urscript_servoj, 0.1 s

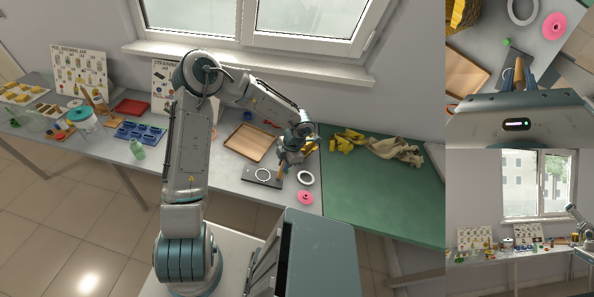R joints 70 48 -63 111 53 56 170, -140 -428 115, 0 0 -100, -52 85 0, 21. Torso joints 500. Base. Head -72 49. Camera -52 75 734, 21 -63 -75, -95 -32 0
servoj([1.2158, 0.8431, -1.0939, 1.9387, 0.9282, 0.9778, 2.9671])
rq_move(206)
set_torso([0.500])
set_base([0.000, 0.000, 0.0000])
set_head([-1.2482, 0.8498])

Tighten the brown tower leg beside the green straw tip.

servoj([1.2140, 0.8477, -1.0967, 1.9353, 0.9215, 0.9822, 2.9733])
rq_move(182)
set_base([0.000, 0.000, -0.0002])
